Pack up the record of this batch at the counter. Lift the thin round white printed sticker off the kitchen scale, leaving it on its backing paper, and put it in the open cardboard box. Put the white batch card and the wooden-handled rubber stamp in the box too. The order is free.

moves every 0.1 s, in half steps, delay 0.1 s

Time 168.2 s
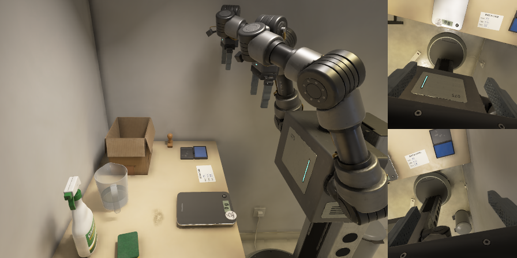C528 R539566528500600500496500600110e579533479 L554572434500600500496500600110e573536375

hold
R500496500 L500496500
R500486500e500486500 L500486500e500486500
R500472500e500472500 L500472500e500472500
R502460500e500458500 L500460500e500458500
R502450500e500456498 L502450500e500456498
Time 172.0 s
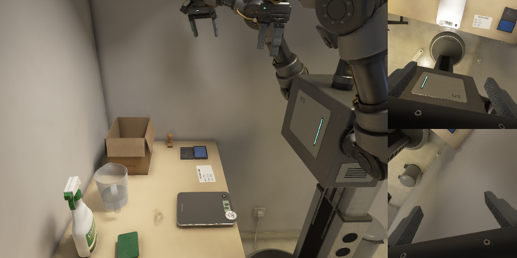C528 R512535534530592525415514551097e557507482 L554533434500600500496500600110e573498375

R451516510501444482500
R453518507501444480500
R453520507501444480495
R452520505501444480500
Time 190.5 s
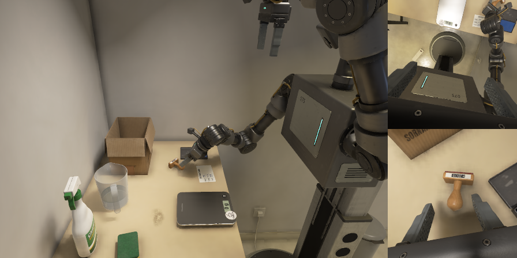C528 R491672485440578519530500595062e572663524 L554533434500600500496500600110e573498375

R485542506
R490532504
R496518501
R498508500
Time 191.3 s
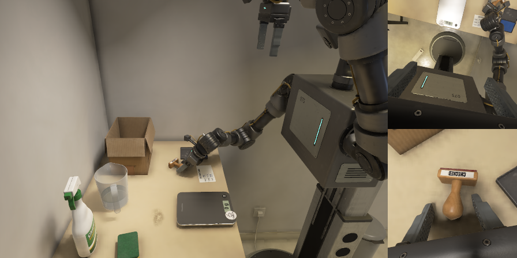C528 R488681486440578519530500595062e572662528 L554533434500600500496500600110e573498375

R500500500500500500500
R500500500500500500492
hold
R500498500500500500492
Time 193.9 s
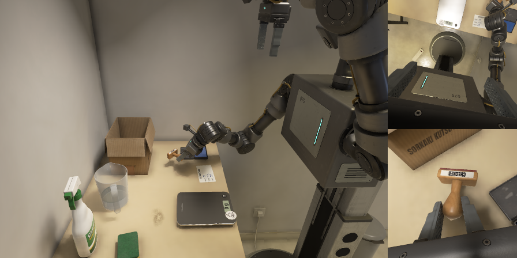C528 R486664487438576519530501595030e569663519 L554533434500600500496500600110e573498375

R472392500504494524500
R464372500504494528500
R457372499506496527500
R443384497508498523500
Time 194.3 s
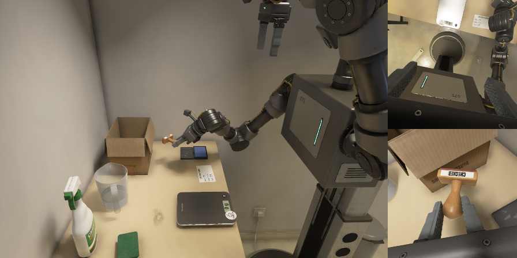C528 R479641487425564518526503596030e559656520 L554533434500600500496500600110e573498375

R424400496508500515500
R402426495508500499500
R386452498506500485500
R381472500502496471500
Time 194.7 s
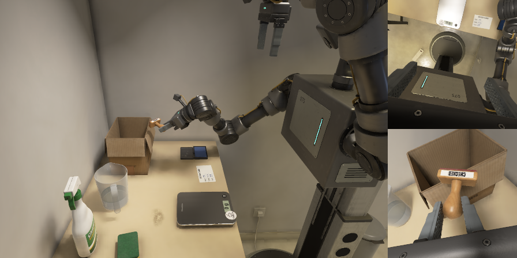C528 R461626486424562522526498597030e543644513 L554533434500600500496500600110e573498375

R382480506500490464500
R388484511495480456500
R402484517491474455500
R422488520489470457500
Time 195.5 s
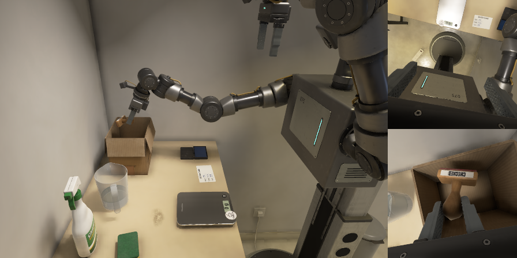C528 R430625491461592499497500600030e521606498 L554533434500600500496500600110e573498375

R500590502500498488500
R500586500500500490500
R500576500501500492500
R502562500
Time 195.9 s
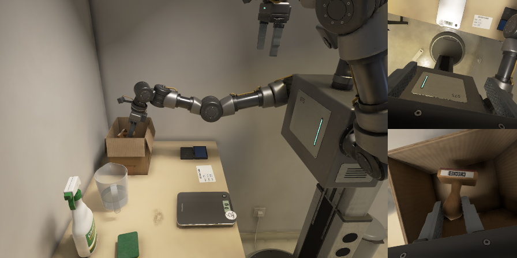C528 R430642492468595498496500600030e522608500 L554533434500600500496500600110e573498375

R502556500501500496500
R502554500501500496500
R500550500499500496500
R502552500499500496500
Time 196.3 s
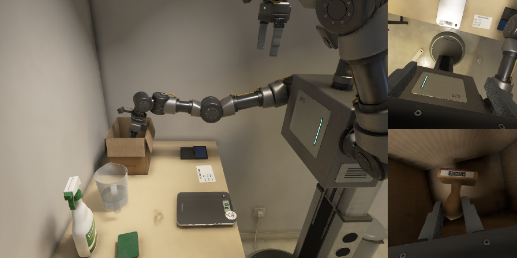C528 R430653491471596499496500600030e522609500 L554533434500600500496500600110e573498375

R500548500499500496500
R500538500501500496500
R502526500
hold
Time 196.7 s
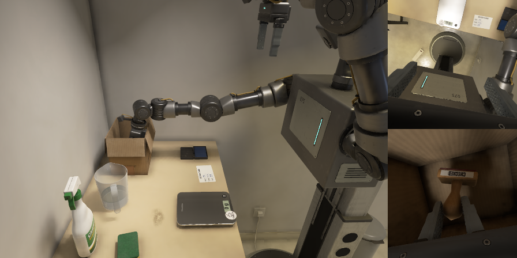C528 R430662492473596499496500600030e522606500 L554533434500600500496500600110e573498375

R502504500
hold
hold
R500498500500500500523
Re497488505
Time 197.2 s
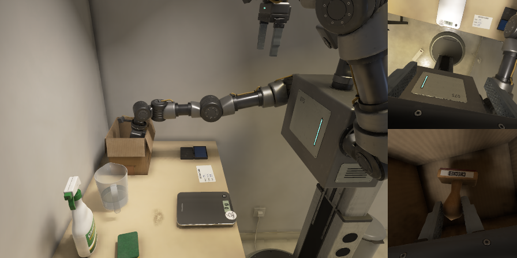C528 R430662492473596499496500600030e522607500 L554533434500600500496500600110e573498375

hold
R500500500
hold
hold
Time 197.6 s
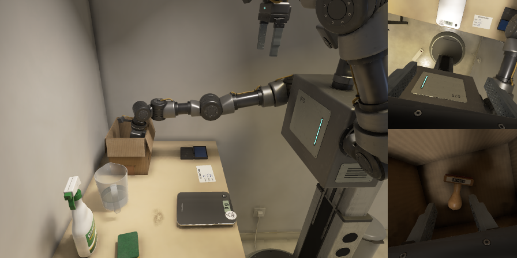C528 R430662492473596499496500600053e521605500 L554533434500600500496500600110e573498375

R500492500
R500478500498500502500
R498454500499500504500
R500432500499500506500
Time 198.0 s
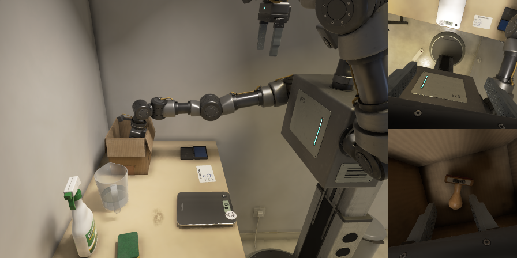C528 R430658491472596499496500600053e522607501 L554533434500600500496500600110e573498375

R498410500499500508500
R500402500500500510500
R500394498500500512497
R502386498498502514500
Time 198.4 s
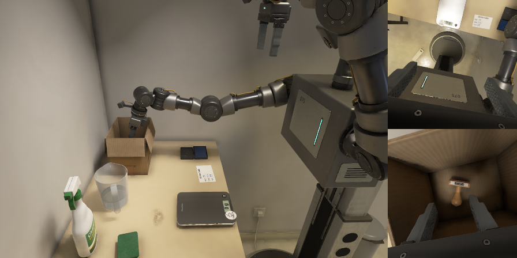C528 R430639492465594498496500600053e522607500 L554533434500600500496500600110e573498375

R511396490495506517493
R526422484491516520500
R549456474485524523493
R568482467478532526500
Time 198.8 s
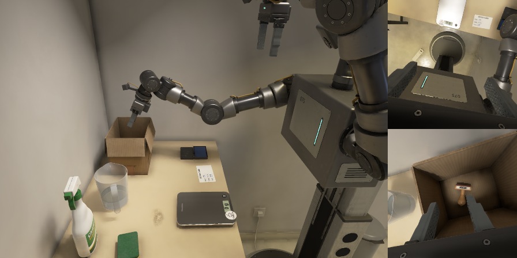C528 R435622489452588497505506600039e524615495 L554533434500600500496500600110e573498375

R586504464472538527490
R596516465468540525500
R604532467465538520488
R605548471464534516500
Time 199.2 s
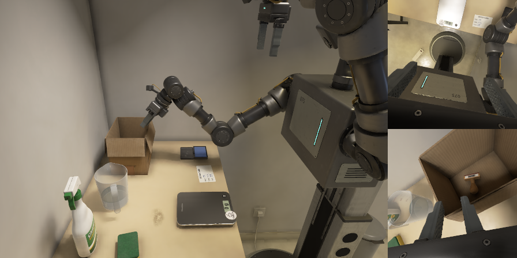C528 R453624482437577494527530592016e539638486 L554533434500600500496500600110e573498375

R602566478463530512491
R595582483463526508500
R571570489472518504500
R538542494486510500500e554540506
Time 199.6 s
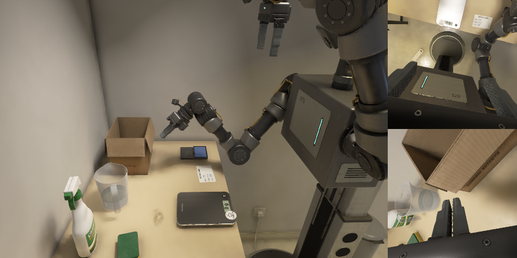C528 R471637479430571488540552576005e559657481 L554533434500600500496500600110e573498375

Re516516522
R510518498494504499495e518518525
R536552494482510501500e565542512
R566580492470520505500e615562498
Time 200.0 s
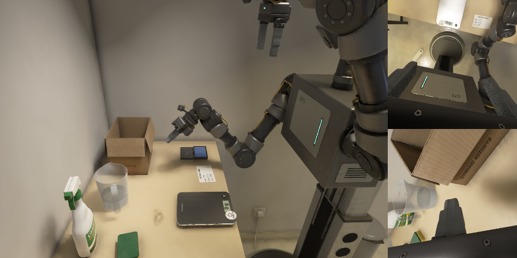C528 R475643478430570487543556571000e566662485 L554533434500600500496500600110e573498375

R586588491463526508500e646566501
R595578489461528508500e655556506
R602568492460528506500e660540503
R608556493460528504500e663526495
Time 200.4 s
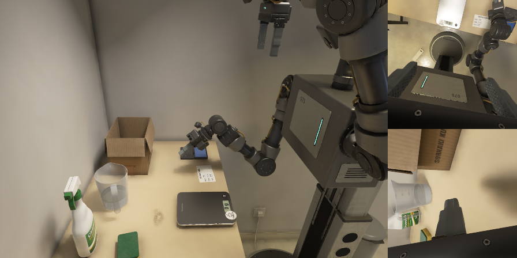C528 R493659477424562483550574544000e596673485 L554533434500600500496500600110e573498375

R613546495462528502500e662512499
R609542497466526501500e653504521
R587542501474520500500e624496543
R561544501484512499500e590494547
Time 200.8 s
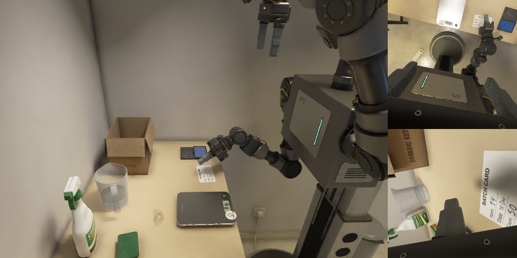C528 R514668476420557483555582517000e626674488 L554533434500600500496500600110e573498375

R530540499e551496541
R508528499e523498529
R498514500500500500500e507500517
Re501500508
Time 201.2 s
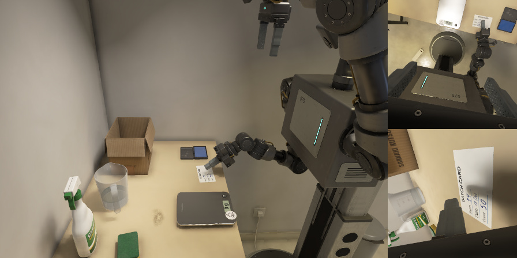C528 R518674476420557483556582512000e633674494 L554533434500600500496500600110e573498375

R502500500e500502502
Re500500500
R500500500e500500500
Re500500500
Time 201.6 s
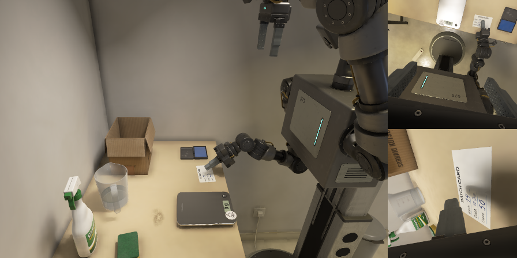C528 R518674476420557483556582512000e633674494 L554533434500600500496500600110e573498375

hold
Re500500502
R502512500e506500511
R506526501e514498524
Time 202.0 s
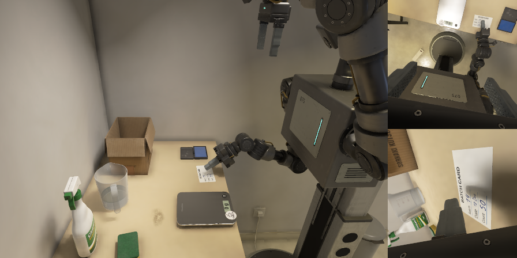C528 R518674476420557483556582512000e633674495 L554533434500600500496500600110e573498375

R506534501e516498526
R504532501e514498522
R502526502e510498515
R502518500e507498509
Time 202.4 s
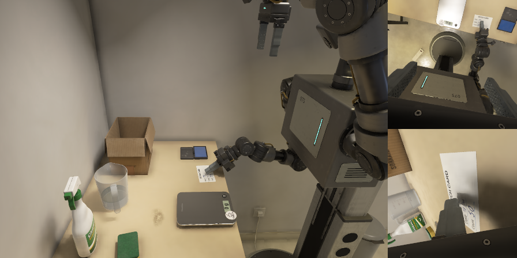C528 R519681476420557483556582512000e636673499 L554533434500600500496500600110e573498375

R508510499e510498502
R516504500e518496499
R526504500e528492498
R535504501e536488496
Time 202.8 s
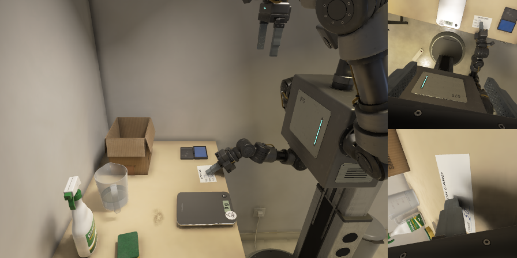C528 R521681476419557483555583512000e639672500 L554533434500600500496500600110e573498375

R537504502e540488496
R537504502500500498500e540488496
R537504502e540486498
R537504502e540484498
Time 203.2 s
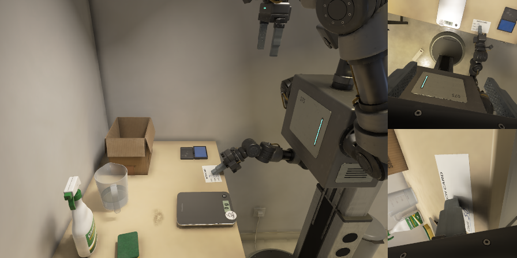C528 R528681477420557482555582512000e646670499 L554533434500600500496500600110e573498375

R537504502e540484498
R536504500e538484498
R535504501e538482498
R535504501e538480500
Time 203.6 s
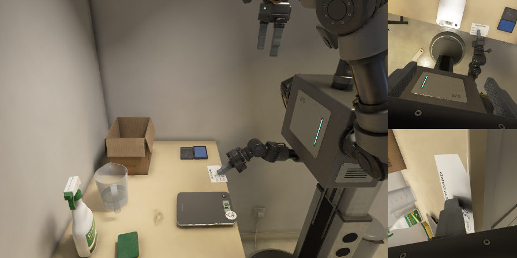C528 R535681477420557482556582512000e654667499 L554533434500600500496500600110e573498375

R527504502e528486500
R516502501e516492500
R508492501e505498495
R504482501500500500500e503498491
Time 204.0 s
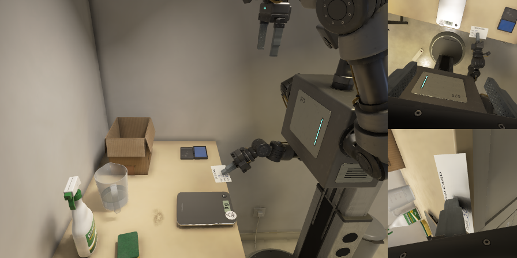C528 R539681477420557482556582512000e658664499 L554533434500600500496500600110e573498375

R518478501497500509500e530482497
R539484502495502519514e569458512
R557490503494504529507e593438524
R563494504493506535515
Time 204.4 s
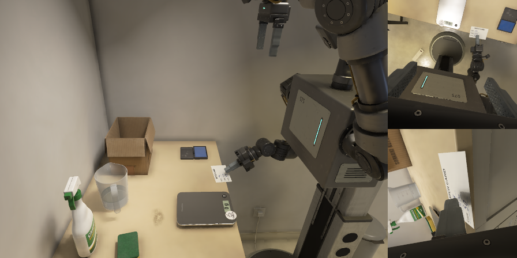C528 R545678477414547482547588509012e669658500 L554533434500600500496500600110e573498375

R547506503493508544500
R524518500492510550516
R508524501492510552500
R504522501493508546500
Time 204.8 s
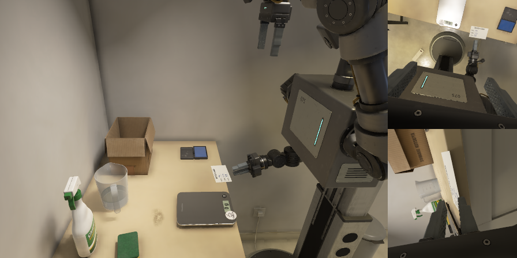C528 R552680478403517486517598502020e678650502 L554533434500600500496500600110e573498375

R502514502497506531500
hold
R500500500499502504500
hold
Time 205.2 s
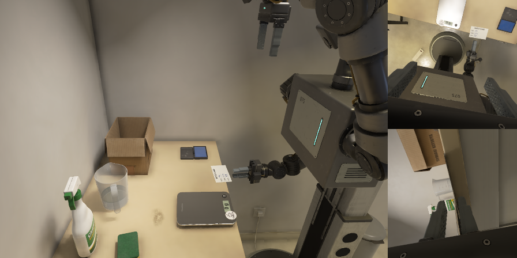C528 R552682478401503489503600500020e677652502 L554533434500600500496500600110e573498375

hold
R492500499
R486500498
R475502498
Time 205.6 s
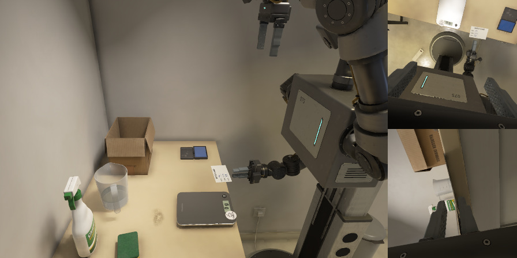C528 R550682478401503489503600500020e676652501 L554533434500600500496500600110e573498375

R471502498
R469500499
R473500498502498498500
R482500499
